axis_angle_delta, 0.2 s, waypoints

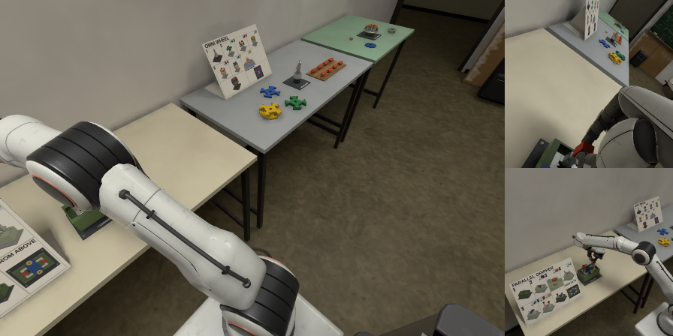R 720 73 151, 1 0 -100, -3 -100 0, 1, tips 22 52 176, 23 83 178, 9 64 89, -15 61 80, -31 59 72. Base. Camera -5 98 756, 45 -50 -74, -74 -67 0

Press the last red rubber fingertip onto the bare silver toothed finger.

position: 0.0 0.0 -0.7; rotation: -0.57 -0.78 0.27 0.8; gripper: 0.1; thumb: 0.2 1.9 -0.6; index: 0.3 -1.7 -0.6; middle: 0.0 0.0 0.0; ring: 0.0 0.0 0.0; little: 0.1 0.0 0.0
base: 0.0 0.0 0.0
